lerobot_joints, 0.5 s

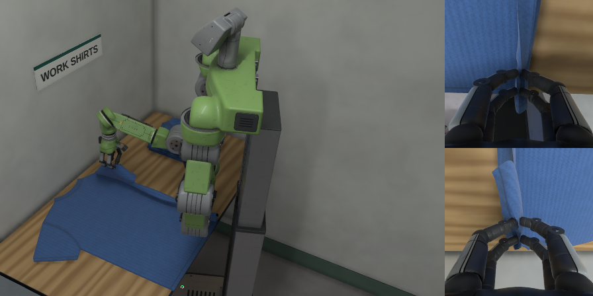R joints 5 -4 40 70 128 136 54, 499 -239 936, 0 -1 -100, 35 94 -1, 0, tips 18 -8 144, 18 7 144, -18 8 144, -18 -8 144. L joints -93 -27 34 89 139 119 -58, 66 -90 851, 0 0 -100, -35 -94 0, 0, tips 18 9 145, 18 -8 144, -18 -8 144, -18 8 144. Torso joints 829. Base. Camera 33 1262 2195, -1 -81 -59, -99 -5 9
{"right_j1.pos": 5.3, "right_j2.pos": -3.8, "right_j3.pos": 40.5, "right_j4.pos": 70.1, "right_j5.pos": 128.5, "right_j6.pos": 136.0, "right_j7.pos": 53.8, "right_grip.pos": 0, "right_thumb_x.pos": 18.4, "right_thumb_y.pos": -7.9, "right_thumb_z.pos": 144.4, "right_index_x.pos": 18.4, "right_index_y.pos": 7.4, "right_index_z.pos": 144.0, "right_middle_x.pos": -18.4, "right_middle_y.pos": 7.8, "right_middle_z.pos": 144.4, "right_ring_x.pos": -18.4, "right_ring_y.pos": -7.7, "right_ring_z.pos": 144.2, "left_j1.pos": -93.0, "left_j2.pos": -26.9, "left_j3.pos": 34.2, "left_j4.pos": 89.4, "left_j5.pos": 139.5, "left_j6.pos": 119.3, "left_j7.pos": -57.7, "left_grip.pos": 0, "left_thumb_x.pos": 18.2, "left_thumb_y.pos": 8.5, "left_thumb_z.pos": 144.8, "left_index_x.pos": 18.4, "left_index_y.pos": -7.6, "left_index_z.pos": 144.2, "left_middle_x.pos": -18.4, "left_middle_y.pos": -7.7, "left_middle_z.pos": 144.2, "left_ring_x.pos": -18.4, "left_ring_y.pos": 7.6, "left_ring_z.pos": 144.4, "t1.pos": 829.2, "forward.pos": 0.0, "left.pos": 0.0, "turn_left.pos": 0.0}

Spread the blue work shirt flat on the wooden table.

{"right_j1.pos": -3.2, "right_j2.pos": 3.4, "right_j3.pos": 32.3, "right_j4.pos": 67.2, "right_j5.pos": 133.4, "right_j6.pos": 129.0, "right_j7.pos": 67.1, "right_grip.pos": 0, "right_thumb_x.pos": 18.5, "right_thumb_y.pos": 17.5, "right_thumb_z.pos": 128.7, "right_index_x.pos": 18.4, "right_index_y.pos": -28.2, "right_index_z.pos": 119.4, "right_middle_x.pos": -18.4, "right_middle_y.pos": -28.2, "right_middle_z.pos": 119.3, "right_ring_x.pos": -18.4, "right_ring_y.pos": 28.3, "right_ring_z.pos": 119.2, "left_j1.pos": -91.7, "left_j2.pos": -30.2, "left_j3.pos": 33.7, "left_j4.pos": 92.0, "left_j5.pos": 140.3, "left_j6.pos": 117.8, "left_j7.pos": -58.2, "left_grip.pos": 0, "left_thumb_x.pos": 18.2, "left_thumb_y.pos": -17.9, "left_thumb_z.pos": 128.3, "left_index_x.pos": 18.4, "left_index_y.pos": 28.3, "left_index_z.pos": 119.5, "left_middle_x.pos": -18.4, "left_middle_y.pos": 28.1, "left_middle_z.pos": 119.3, "left_ring_x.pos": -18.4, "left_ring_y.pos": -28.4, "left_ring_z.pos": 119.1, "t1.pos": 829.2, "forward.pos": 0.0, "left.pos": 0.0, "turn_left.pos": 0.0}
